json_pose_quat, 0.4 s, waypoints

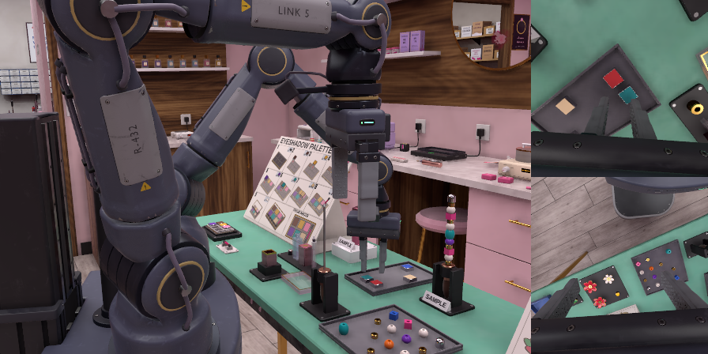R 323 -206 292, 0 0 -100, 0 100 0, 110. L 491 184 38, 0 0 -100, -90 43 0, 28. Base. Camera 134 -828 451, 12 97 -19, 99 -12 -2
{"right": {"position": [0.323, -0.206, 0.292], "rotation": [0.001, 0.000, -1.000, 0.000], "gripper": 0.110}, "left": {"position": [0.491, 0.184, 0.038], "rotation": [0.001, -0.535, 0.845, 0.000], "gripper": 0.028}, "base": [0.000, 0.000, 0.000]}

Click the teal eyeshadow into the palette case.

{"right": {"position": [0.323, -0.206, 0.293], "rotation": [0.000, 0.000, -1.000, 0.001]}, "left": {"position": [0.482, 0.182, 0.038], "rotation": [0.000, -0.713, 0.701, 0.000]}}
